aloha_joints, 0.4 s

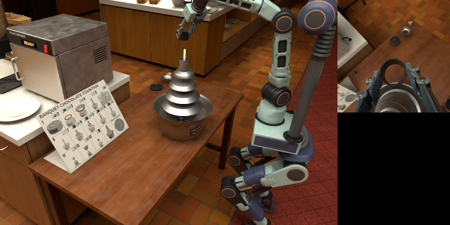R joints -41 3 -32 75 -25 80 51, 529 -39 497, 42 -39 -82, -68 -73 -1, 49. Torso joints 186. Base. Camera 151 1313 923, 27 -80 -54, -95 -33 1
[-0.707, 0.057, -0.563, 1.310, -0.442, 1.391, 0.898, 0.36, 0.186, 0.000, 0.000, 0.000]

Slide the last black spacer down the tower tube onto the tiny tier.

[-0.790, 0.087, -0.490, 1.209, -0.491, 1.546, 1.021, 0.28, 0.186, 0.000, 0.000, 0.000]
